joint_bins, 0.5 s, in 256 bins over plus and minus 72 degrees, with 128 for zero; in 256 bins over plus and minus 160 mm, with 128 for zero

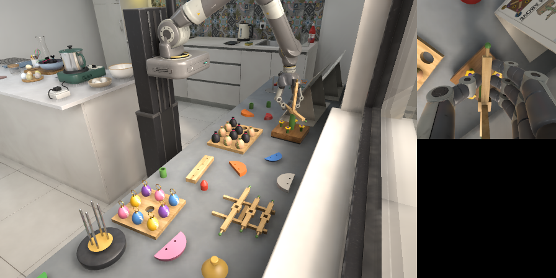R joints -6 52 28 103 -55 38 14, 551 262 940, 7 1 -100, 77 64 6, 11, tips 0 -19 176, 30 15 178, 0 15 178, -30 15 178. Torso joints 922. Base. Camera 840 -1044 1451, -45 76 -48, 87 49 -3

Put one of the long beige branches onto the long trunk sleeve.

128 128 128 128 128 128 128 34 128 117 130 128 136 129 128 138 131 128 136 129 128 128 128 128
